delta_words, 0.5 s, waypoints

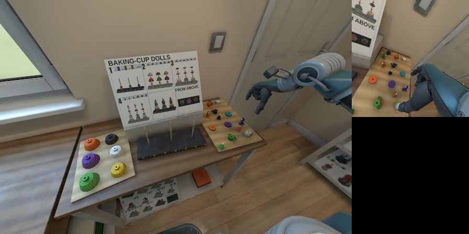R 340 315 420, -12 99 1, 2 -1 100, 58, tips 15 -3 124, 15 96 126, 6 43 75, -10 40 67, -21 39 60. Base. Head -14 43. Camera 1282, 0 68 73, 100 0 0

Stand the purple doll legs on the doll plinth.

R right 35 down 69 away 49 tipaway 1 cw 6 tipleft 12 close 27t500519500i500481500m500501500r500500500l500500500 B500500500
